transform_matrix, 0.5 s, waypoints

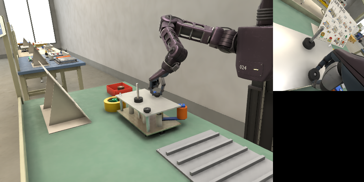R 465 -209 123, 0 0 -100, 79 -62 1, 12, tips 7 21 104, 14 55 105, 6 38 53, -8 36 47, -18 35 43. Base. Camera 968 615 445, -42 -86 -30, -89 46 -7
matrix: 0.619 0.785 0.005 0.465 0.785 -0.619 -0.003 -0.209 0.001 0.006 -1.000 0.123; gripper: 0.012; thumb: 0.007 0.021 0.104; index: 0.014 0.055 0.105; middle: 0.006 0.038 0.053; ring: -0.008 0.036 0.047; little: -0.018 0.035 0.043
base: 0.000 0.000 0.000

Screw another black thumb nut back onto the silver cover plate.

matrix: 0.392 0.920 0.005 0.466 0.920 -0.392 -0.003 -0.207 -0.001 0.005 -1.000 0.122; gripper: 0.034; thumb: 0.012 0.008 0.104; index: 0.013 0.070 0.105; middle: 0.006 0.036 0.061; ring: -0.008 0.034 0.055; little: -0.017 0.033 0.047
